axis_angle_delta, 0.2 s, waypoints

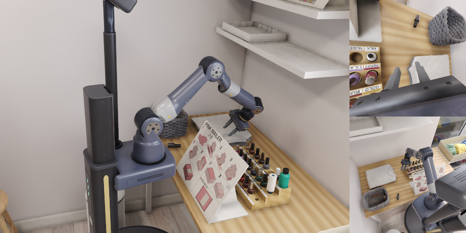R 546 61 163, -28 50 -82, -9 84 54, 41. Base. Camera -482 -1271 1034, 42 80 -44, 89 -45 4

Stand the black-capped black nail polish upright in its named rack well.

position: -4.6 6.1 -3.7; rotation: -0.12 0.89 -0.44 17.5; gripper: 3.5
base: 0.0 0.0 0.0
